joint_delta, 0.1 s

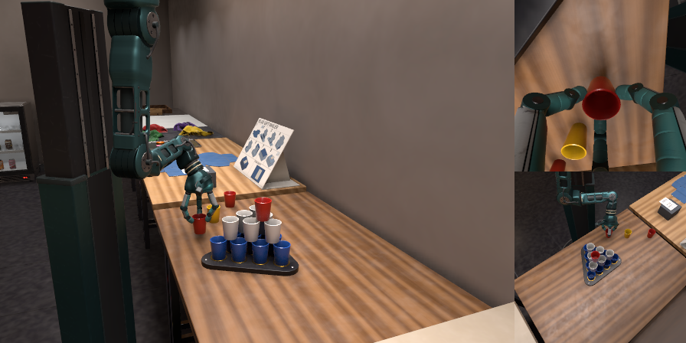R joints -87 -15 109 -40 -96 -88, 159 198 852, 0 0 -100, -99 13 0, 44, tips 0 -29 152, 27 16 152, -26 15 152. Torso joints 805. Base. Camera 621 -944 1352, -22 94 -27, 97 23 1

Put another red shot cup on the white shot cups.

R540493592492448429485t500507498i492495497m507495498 B500500500
